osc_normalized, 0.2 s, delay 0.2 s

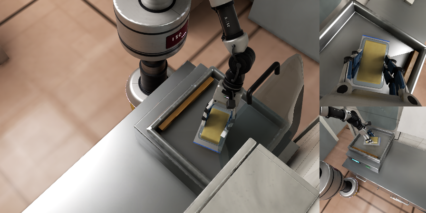R 580 -271 252, 16 -48 -86, -94 -34 1, 68. Camera 751 -750 1346, -30 32 -90, 73 69 0

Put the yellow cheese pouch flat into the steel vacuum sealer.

[0.008, 0.013, -0.064, 0.000, 0.000, 0.000, -0.03]
